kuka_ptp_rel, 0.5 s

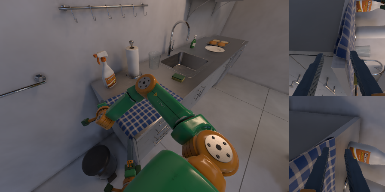R joints 95 18 -125 95 28 -73 -149, 541 -121 975, 84 -20 -50, 49 -14 86, 29. L joints 5 13 -90 102 -71 -57 -5, 280 -114 899, 81 -53 -23, 20 -10 97, 50. Torso joints 838. Head -42 45. Camera 113 -55 1409, 52 -47 -71, -67 -74 0

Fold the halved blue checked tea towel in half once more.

R: PTP_REL {A1 0.03, A2 0.02, A3 0.00, A4 0.09, A5 -0.01, A6 -0.07, A7 0.03}
L: PTP_REL {A1 3.47, A2 -4.67, A3 2.85, A4 -6.17, A5 3.27, A6 3.21, A7 0.41}
